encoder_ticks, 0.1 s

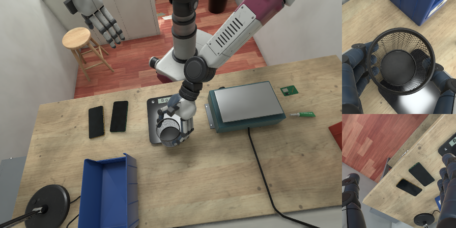R joints 144 -4 41 82 -25 -65 -44, 531 7 277, 0 0 -100, 0 100 0, 126, tips 0 -75 145, 23 74 147, 0 74 147, -23 74 147. L joints 133 47 16 103 36 19 6, 658 391 122, 70 -3 -71, -4 -100 0, 74, tips 0 48 145, 23 -40 147, 0 -44 147, -23 -41 147. Torso joints 214. Camera 754 537 649, -26 -32 -91, -61 79 -10
3682,2005,2510,2977,1759,1304,1545,126,0,-75,145,23,74,147,0,74,147,-23,74,147,3566,2585,2233,3219,2456,2266,2117,74,0,48,145,23,-40,147,0,-44,147,-23,-41,147,214

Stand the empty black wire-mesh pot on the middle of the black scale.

3683,2004,2510,2977,1759,1305,1546,126,0,-75,145,23,74,147,0,74,147,-23,74,147,3569,2618,2269,3326,2406,2358,2140,59,0,34,144,23,-32,146,0,-35,146,-23,-33,146,214
